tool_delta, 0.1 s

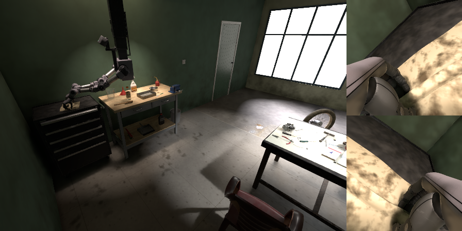R -1362 806 1889, 0 100 0, -90 0 -43, 26, tips 15 24 125, 22 66 126, 5 64 125, -11 40 66, -27 38 59. L -1276 807 1708, 1 100 0, 90 -1 43, 28, tips 15 -24 125, 22 -69 125, 5 -66 125, -11 -40 66, -27 -38 60. Base. Camera 1037, 0 47 88, 100 0 0

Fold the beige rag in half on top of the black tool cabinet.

R500497504501500500491t500505500i499494500m500495500r500500501l500500500 L499503504499500500492t500495500i500504500m500504500r500500501l500500499 B500500500
